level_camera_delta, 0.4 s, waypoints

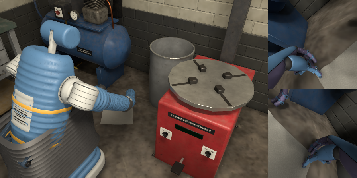R -58 1568 1741, 0 100 -4, -1 4 100, 37, tips 15 15 144, 24 67 142, 6 67 142, -9 32 70. L -299 1553 1780, 1 100 -3, -3 -3 -100, 35, tips 15 -18 144, 24 -67 142, 6 -67 142, -9 -31 70. Camera 1584, -1 62 78, 100 1 0

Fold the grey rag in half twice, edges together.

R500506498500502500503t500502500i501508502m499500500r500500499 L496500488502500500502t499502500m500501500r500500499
